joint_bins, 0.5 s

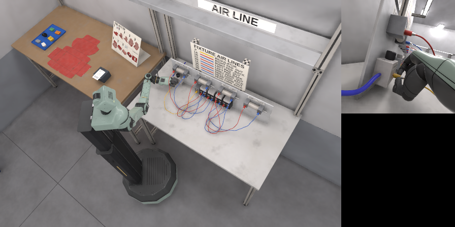R joints -82 38 53 -79 -98 112, 416 581 47, 71 3 -70, 62 -48 62, 0, tips 22 42 128, 25 68 130, 8 54 76, -13 52 68. Torso joints 615. Base. Camera 609 -826 1925, -12 50 -86, 99 -2 -15

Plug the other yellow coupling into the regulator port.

129 133 119 129 130 132 0 128 128 128 128 128 128 128 128 128 128 128 128 128 128 128 128
